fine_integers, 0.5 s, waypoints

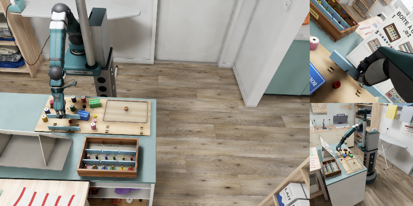R 12 616 102, 0 0 -100, -5 100 0, 0, tips 15 39 124, 21 54 126, 3 54 125. Base. Camera -447 1452 1133, -3 -68 -73, -100 -1 6
1224,61614,10224,-840,31402,58,0,1499,3938,12394,2130,5410,12567,348,5418,12469,0,0,0

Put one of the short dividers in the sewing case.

1241,61720,12810,-833,31393,23,0,1705,5664,11727,2011,4273,12083,398,4904,12207,5,0,0
